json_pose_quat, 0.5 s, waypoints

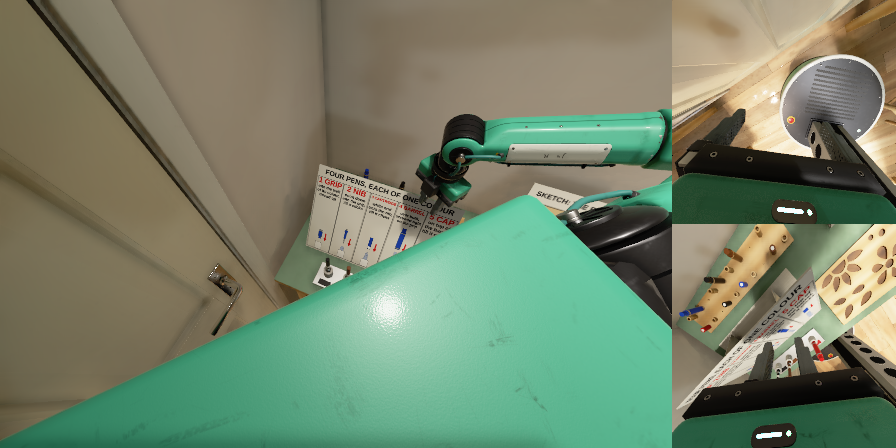R 355 -406 1105, 0 0 -100, -99 -12 0, 31. L 130 289 706, 0 0 -100, 0 -100 0, 110. Base. Head -26 60. Camera 111 -30 1675, 45 -22 -87, -43 -90 0
{"right": {"position": [0.355, -0.406, 1.105], "rotation": [0.001, -0.747, 0.664, 0.000], "gripper": 0.031}, "left": {"position": [0.130, 0.289, 0.706], "rotation": [0.000, -1.000, 0.000, -0.001], "gripper": 0.110}, "base": [0.000, 0.000, 0.000], "head": [-0.450, 1.050]}

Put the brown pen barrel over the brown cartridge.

{"right": {"position": [0.426, -0.496, 1.106], "rotation": [0.002, -0.870, 0.493, 0.002]}}
